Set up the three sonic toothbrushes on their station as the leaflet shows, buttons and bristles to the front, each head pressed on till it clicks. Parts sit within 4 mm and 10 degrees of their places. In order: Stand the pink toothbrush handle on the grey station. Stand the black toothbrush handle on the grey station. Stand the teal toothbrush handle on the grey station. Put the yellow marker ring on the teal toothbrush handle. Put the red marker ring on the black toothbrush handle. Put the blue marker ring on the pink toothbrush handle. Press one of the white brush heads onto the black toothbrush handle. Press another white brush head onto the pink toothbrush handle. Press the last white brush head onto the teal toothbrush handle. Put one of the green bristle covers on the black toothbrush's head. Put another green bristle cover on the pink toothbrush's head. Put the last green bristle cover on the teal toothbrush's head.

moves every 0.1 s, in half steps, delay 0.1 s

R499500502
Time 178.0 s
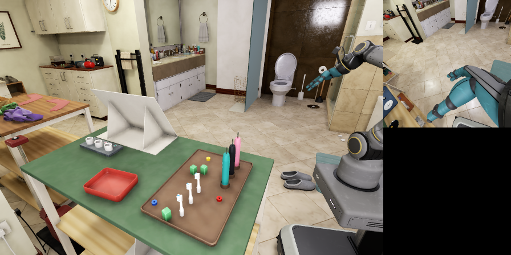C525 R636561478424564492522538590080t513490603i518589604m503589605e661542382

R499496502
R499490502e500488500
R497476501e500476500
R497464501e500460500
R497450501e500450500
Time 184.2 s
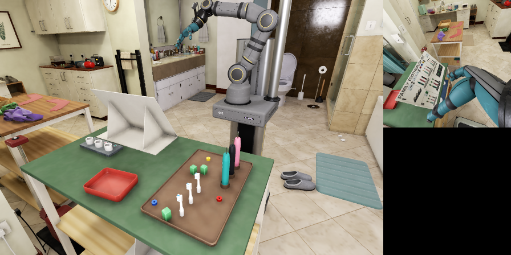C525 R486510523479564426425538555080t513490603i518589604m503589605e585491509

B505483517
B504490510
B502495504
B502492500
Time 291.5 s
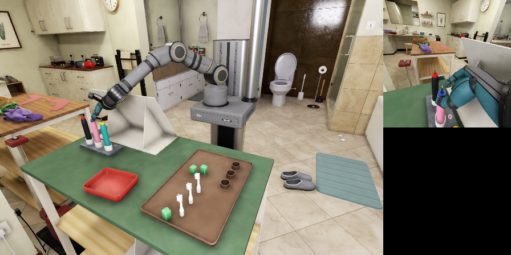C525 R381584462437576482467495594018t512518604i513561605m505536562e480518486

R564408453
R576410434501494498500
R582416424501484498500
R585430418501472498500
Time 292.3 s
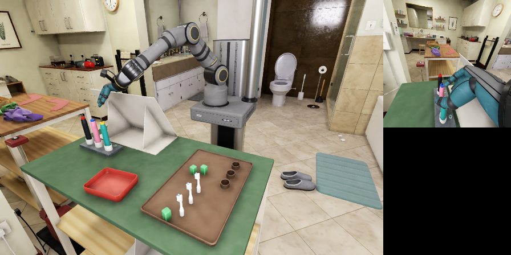C525 R404560442442576471450495586018t512518604i512561605m506536562e496501489

R560484444501450498500
R559490445501450498500
R559494445500450496500
R561498446502450496500
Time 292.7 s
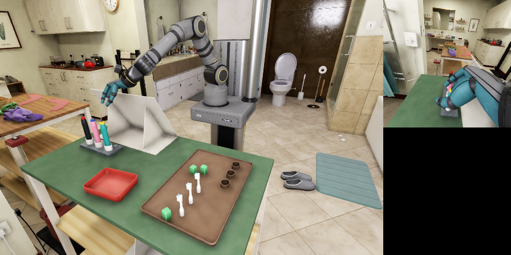C525 R413557433452577459430495572018t512518604i512561605m506536562e502495493

R561502446502450496500
R561506446502450496500
R561510446502450496500
R560514448501450498500
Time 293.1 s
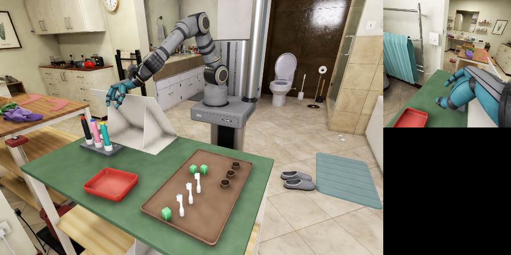C525 R424557424466578448413496549018t512518604i512561605m506536562e506492496

R560518448501450498500
R561522451501450498500
R560526453502450496500
R560528453502450496500
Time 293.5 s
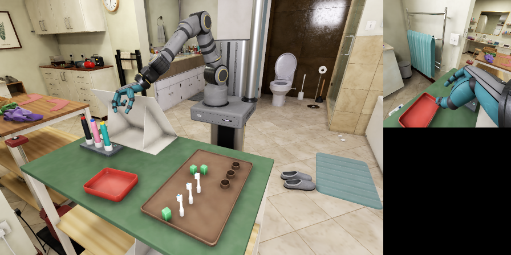C525 R436560414485579441402496520018t512518604i512561605m506536562e508491497

R560532455504450497500
R560532455503450499500
R559536457503450499500
R561538458501450498500
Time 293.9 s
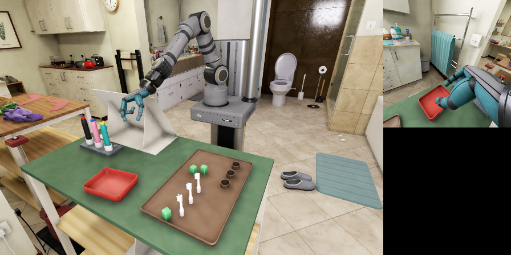C525 R446565406503580441400497491018t512518604i512561605m506536562e507491497

R560540460501450498500
R561542462503450499500e495514472
R560544464503450499500e499516463
R561546467503452499500e498518462
